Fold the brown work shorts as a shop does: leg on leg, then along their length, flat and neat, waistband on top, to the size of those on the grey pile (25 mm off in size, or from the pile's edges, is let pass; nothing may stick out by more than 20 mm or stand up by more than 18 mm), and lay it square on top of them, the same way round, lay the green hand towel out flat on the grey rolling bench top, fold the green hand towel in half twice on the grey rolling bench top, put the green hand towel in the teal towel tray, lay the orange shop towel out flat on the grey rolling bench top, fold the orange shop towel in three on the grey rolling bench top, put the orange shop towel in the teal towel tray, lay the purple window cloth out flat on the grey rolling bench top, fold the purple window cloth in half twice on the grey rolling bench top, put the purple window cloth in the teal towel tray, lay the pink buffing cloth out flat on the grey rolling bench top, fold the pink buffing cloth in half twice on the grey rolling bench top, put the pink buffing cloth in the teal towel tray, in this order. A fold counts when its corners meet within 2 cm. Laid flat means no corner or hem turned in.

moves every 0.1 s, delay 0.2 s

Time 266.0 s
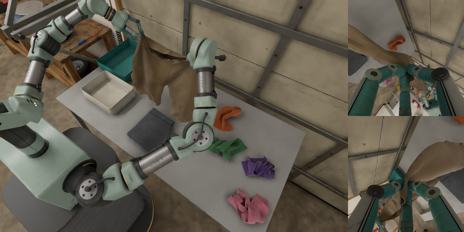C557 R530649426504573569446559440001t500490648i505505648m495506647e518643328 L462648475576565506540445573002t500510645i506495643m494494643e365636432

R526500534509503489500 L524501537515496495500
R521500528509503489500 L519500530514496495500e555503481
R517501523508502489500 L515499522513497496500
R514501520507502490500 L509499513510497497500
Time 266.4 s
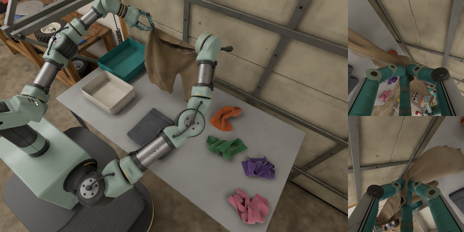C557 R542649442514564575453571448001t500490648i504505648m495506647e512643338 L473649492579558519535431564002t500510645i506494643m494494643e384637428

R509501512505502493500 L503500503506498498500
R503499504
hold
hold
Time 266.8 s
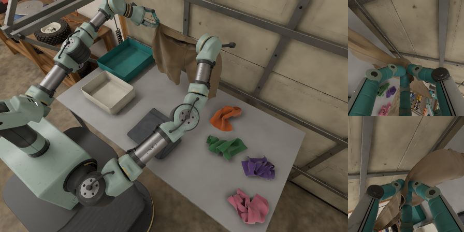C557 R547650449522557579459579454001t500490648i504505648m495506647e509645342 L478649498580554527532424557002t500510645i506494643m494494643e394637423

L495499494
hold
hold
hold
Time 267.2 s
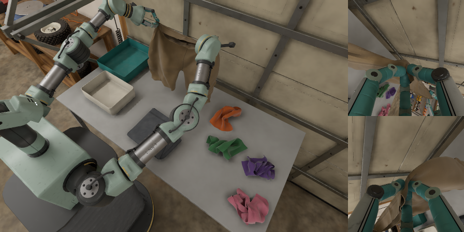C557 R547650449523556579460580455001t500490648i504505648m495506647e510645342 L477649498580553528531424557002t500510645i505494643m494494643e393637424

hold
R497498497
hold
hold
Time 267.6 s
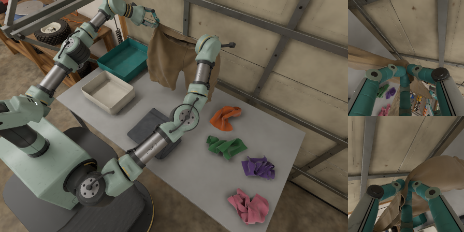C557 R547650450523556579460580455001t500490648i504505648m495506647e510645342 L477649498580553528531424557002t500510645i505494643m495494643e393637424

hold
hold
hold
hold
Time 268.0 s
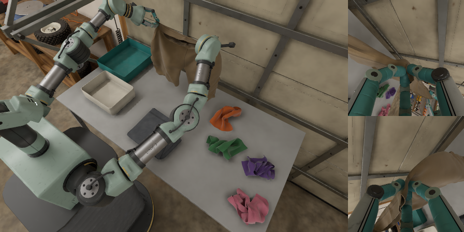C557 R547650449523556579460580455001t500490648i504505648m495506647e510645342 L477649498580553528531424557002t500510645i505494643m495494643e393637424

hold
hold
hold
hold
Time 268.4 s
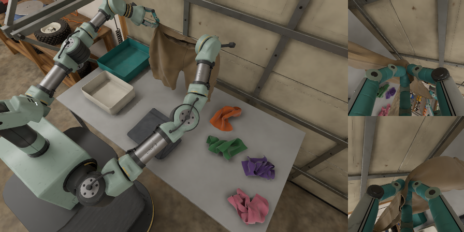C557 R547650449523556579460580455001t500490648i504505648m495506647e510645342 L477649498580553528531424557002t500510645i505494643m495494643e393637424

hold
hold
hold
hold
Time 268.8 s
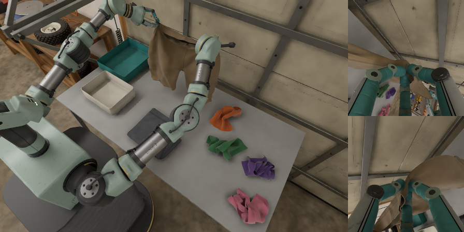C557 R547650449523556579460580455001t500490648i504505648m495506647e510645342 L477649498580553528531424557002t500510645i505494643m495494643e393637424

hold
hold
hold
hold
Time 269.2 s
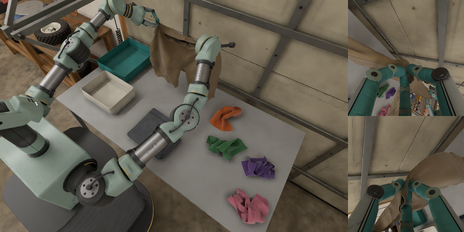C557 R547650449523556579460580455001t500490648i504505648m495506647e510645342 L477649498580553528531424557002t500510645i505494643m495494643e393637424

hold
hold
hold
hold
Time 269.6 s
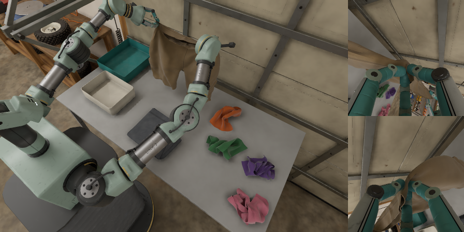C557 R547650449523556579460580455001t500490648i504505648m495506647e510645342 L477649498580553528531424557002t500510645i505494643m495494643e393637424

hold
hold
hold
hold
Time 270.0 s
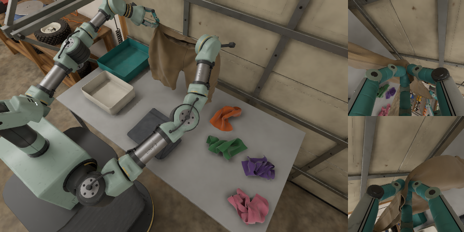C557 R547650449523556579460580455001t500490648i504505648m495506647e510645342 L477649498580553528531424557002t500510645i505494643m495494643e393637424

hold
hold
hold
hold
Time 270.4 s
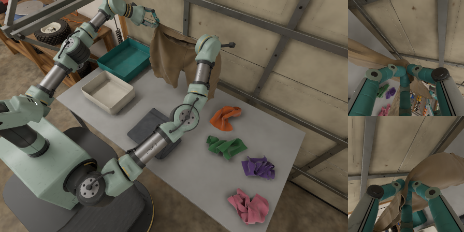C557 R547650449523556579460580455001t500490648i504505648m495506647e510645342 L477649498580553528531424557002t500510645i505494643m495494643e393637424

hold
hold
hold
hold
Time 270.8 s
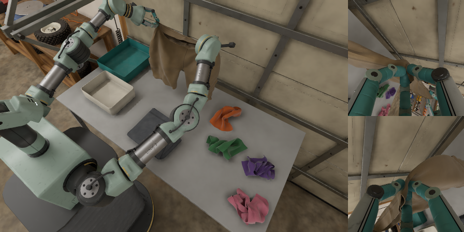C557 R547650449523556579460580455001t500490648i504505648m495506647e510645342 L477649498580553528531424557002t500510645i505494643m495494643e393637424

hold
hold
hold
hold
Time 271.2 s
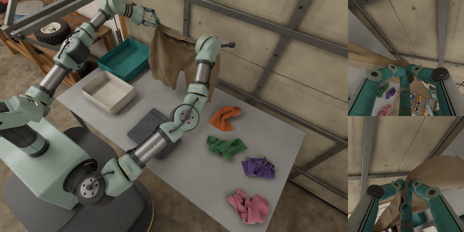C557 R547650449523556579460580455001t500490648i504505648m495506647e510645342 L477649498580553528531424557002t500510645i505494643m495494643e393637424

hold
hold
hold
hold
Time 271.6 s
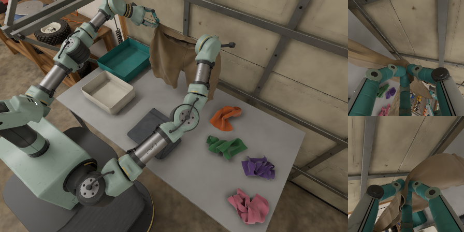C557 R547650449523556579460580455001t500490648i504505648m495506647e510645342 L477649498580553528531424557002t500510645i505494643m495494643e393637424

hold
hold
hold
hold
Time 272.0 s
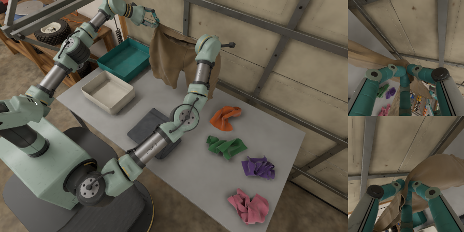C557 R547650449523556579460580455001t500490648i504505648m495506647e510645342 L477649498580553528531424557002t500510645i505494643m495494643e393637424

hold
hold
hold
hold
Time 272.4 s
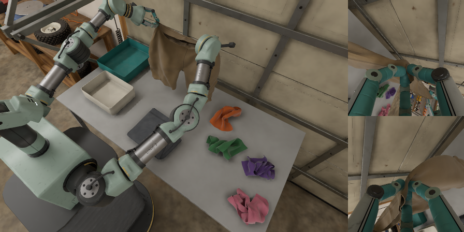C557 R547650449523556579460580455001t500490648i504505648m495506647e510645342 L477649498580553528531424557002t500510645i505494643m495494643e393637424

hold
hold
hold
hold
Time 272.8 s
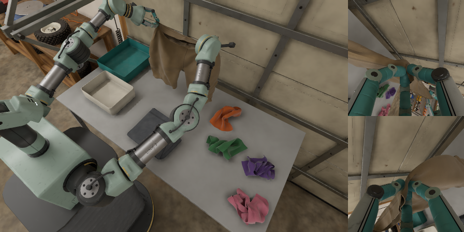C557 R547650449523556579460580455001t500490648i504505648m495506647e510645342 L477649498580553528531424557002t500510645i505494643m495494643e393637424

hold
hold
hold
hold
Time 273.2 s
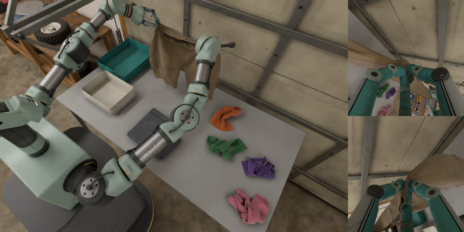C557 R547650449523556579460580455001t500490648i504505648m495506647e510645342 L477649498580553528531424557002t500510645i505494643m495494643e393637424

hold
hold
hold
hold
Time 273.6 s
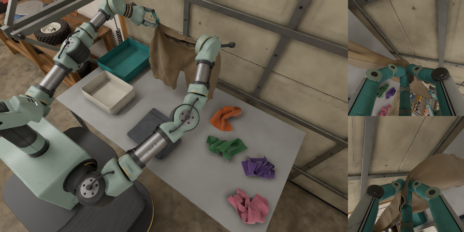C557 R547650449523556579460580455001t500490648i504505648m495506647e510645342 L477649498580553528531424557002t500510645i505494643m495494643e393637424

hold
hold
hold
hold
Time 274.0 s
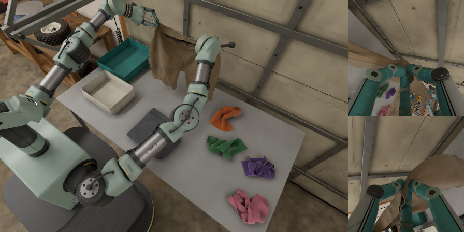C557 R547650449523556579460580455001t500490648i504505648m495506647e510645342 L477649498580553528531424557002t500510645i505494643m495494643e393637424

hold
hold
hold
hold
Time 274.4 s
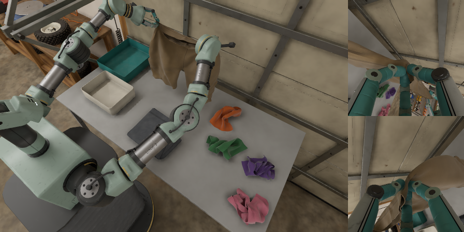C557 R547650449523556579460580455001t500490648i504505648m495506647e510645342 L477649498580553528531424557002t500510645i505494643m495494643e393637424

hold
hold
hold
hold
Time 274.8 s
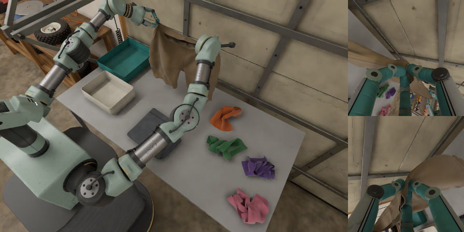C557 R547650449523556579460580455001t500490648i504505648m495506647e510645342 L477649498580553528531424557002t500510645i505494643m495494643e393637424

hold
hold
hold
hold
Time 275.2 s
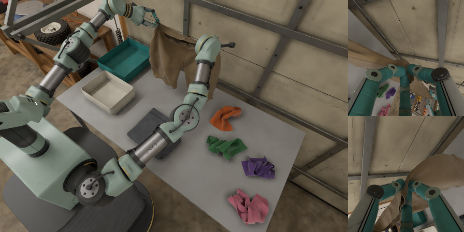C557 R547650449523556579460580455001t500490648i504505648m495506647e510645342 L477649498580553528531424557002t500510645i505494643m495494643e393637424

hold
hold
hold
hold
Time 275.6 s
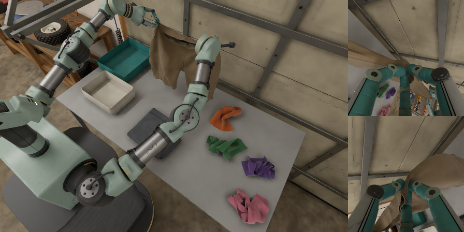C557 R547650449523556579460580455001t500490648i504505648m495506647e510645342 L477649498580553528531424557002t500510645i505494643m495494643e393637424

hold
hold
hold
hold
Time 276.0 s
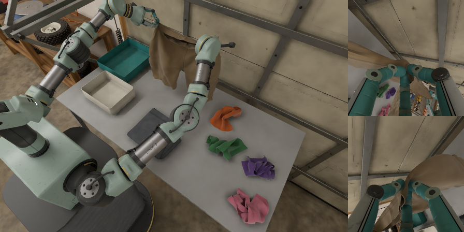C557 R547650449523556579460580455001t500490648i504505648m495506647e510645342 L477649498580553528531424557002t500510645i505494643m495494643e393637424

hold
hold
hold
hold
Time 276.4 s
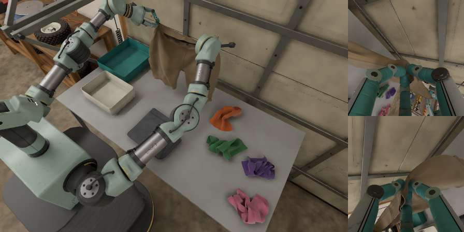C557 R547650449523556579460580455001t500490648i504505648m495506647e510645342 L477649498580553528531424557002t500510645i505494643m495494643e393637424

hold
hold
hold
hold
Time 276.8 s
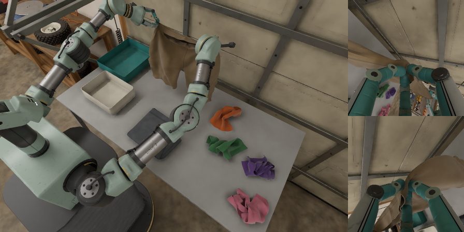C557 R547650449523556579460580455001t500490648i504505648m495506647e510645342 L477649498580553528531424557002t500510645i505494643m495494643e393637424

hold
hold
hold
hold
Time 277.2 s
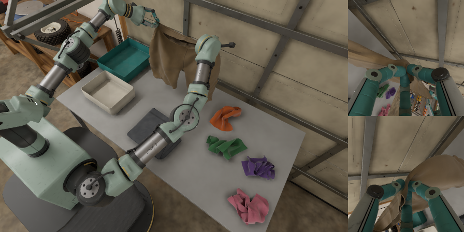C557 R547650449523556579460580455001t500490648i504505648m495506647e510645342 L477649498580553528531424557002t500510645i505494643m495494643e393637424

hold
hold
hold
hold
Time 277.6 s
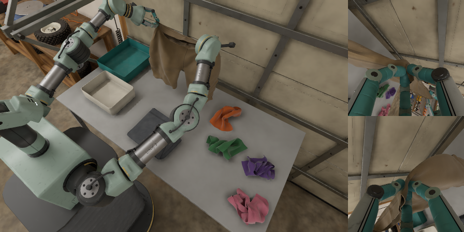C557 R547650449523556579460580455001t500490648i504505648m495506647e510645342 L477649498580553528531424557002t500510645i505494643m495494643e393637424

hold
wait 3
R500498501502500498500 L498500498503499499500
R503499505504501495500 L501501502507498498500e498507505
R506500509506502492500 L504503506511497497500e486513512
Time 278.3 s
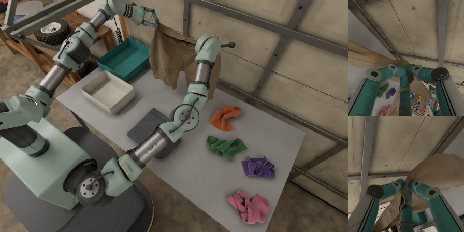C557 R547650449523556579460580455001t500490648i504505648m495506647e510645342 L477649498580553528531424557002t500510645i505494643m495494643e393637424

R507502510508503489500 L504504509514496495500
R505503510510504487500 L502505509518496494500
R502506507511504485500 L501508507520495493500
R499507504512504485500 L500511502521495493500
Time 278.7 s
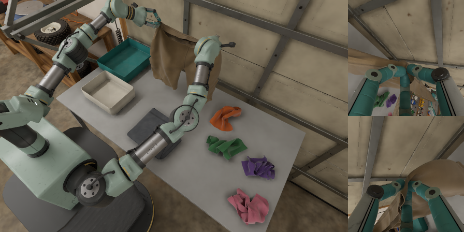C557 R550650454530547583467587463001t500490648i504505648m495506647e511650342 L480650503581546538526415547001t500510645i505494643m495494643e385642429

R497509500511503486500 L499513497520495493500
R494519493508501491500 L496521489513499495500
R489529486503498496500 L492530482505502497500
R485536481500496501500e511534482 L486537477499504500500
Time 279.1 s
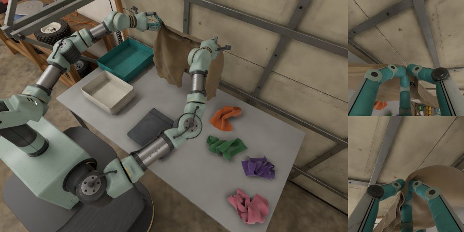C557 R551654456541529586482595476001t500490648i504505648m495506647e515661338 L480655505580528552517405525001t500510645i505494643m495495643e373648434

R481537479497495503500 L482540474496505501500
R479539475496495506500 L478538471494505502500
R478538471494495507500 L477536469492505503500
R477536468494495507500 L477534467491505504500
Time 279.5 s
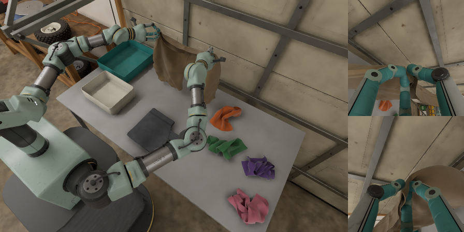C557 R545667450537530588483595475001t500490648i504505648m495506647e520672329 L476668498583528548518405525001t500510645i505494643m495495643e362655437

R476532467493495507500 L479535466491505504500
R477532466493495507500 L478536466491504504500
R478534466493496507500 L476535467491504504500
R479536467494496507500 L475534468492505504500
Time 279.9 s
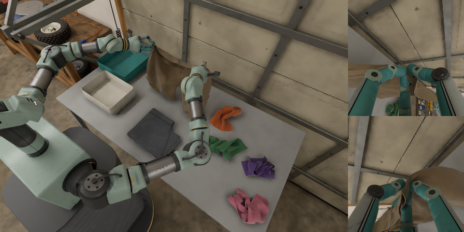C557 R537681438529540587476591467001t500490648i504505648m495506647e524678318 L468682487584536540523409534001t500510645i505494643m495494643e350660438

R479537469494495506500 L475533468493505504500
R479536468495495506500 L476535468494505504500
R479535467495495505500 L477536467494505503500
R478534466496495505500 L476537468494506503500e481512497
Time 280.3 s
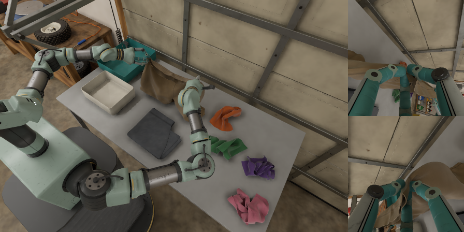C557 R530694427521548585471586458001t500490648i504505648m495506647e527684307 L459695475584544531530414541001t500510645i505494643m495494643e340665437

R477535467496495505500e502512473 L476537469495506502500
R476536467495495505500 L476537469495506502500
R476536468495495505500 L477537469495505502500
R477536469495494506500 L477535469494505503500
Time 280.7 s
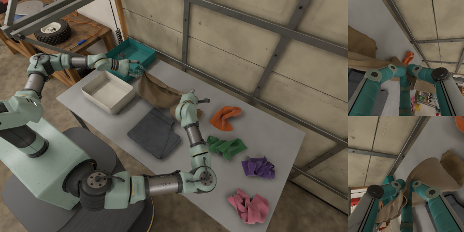C557 R522708415513554583468582452001t500490648i504505648m495506647e528689296 L451709464585548522535418544001t500510645i505494643m495494643e332671435

R478536470496494506500 L476534469494505503500
R479533470496495505500 L477532470495506503500
R479532470496496504500 L478532471496505502500e488508495
R479530471496496503500 L480531472497505502500
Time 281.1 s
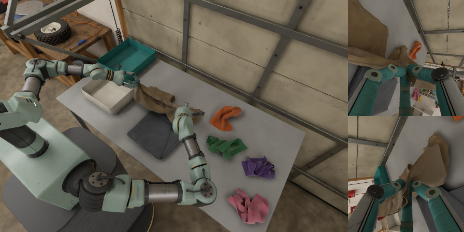C557 R514720405504559581467577446001t500490648i504505648m495506647e527693289 L444721454584552515540422547001t500510645i505494643m495494643e326675433

R480530472496496503500 L480531472497504502500
R480530472497496503500 L480531471497505502500
R480531470497496504500 L479531470497505502500
R480531471496495504500 L479530471497505502500
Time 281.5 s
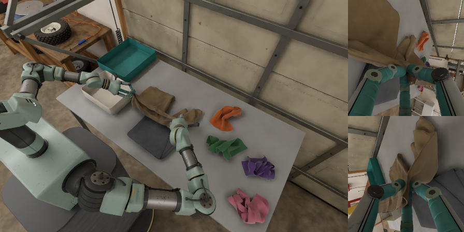C557 R506733393497563577466572440001t500490648i504505648m495506647e526697278 L436734443583555506546425548001t500510645i505494643m495494643e319680430

R480530472496495504500 L480530471497504502500
R480528474496496503500 L482528473497504502500
R481524476497497503500e496503487 L484526475497504502500
R486519480497497502500 L487520479497504501500
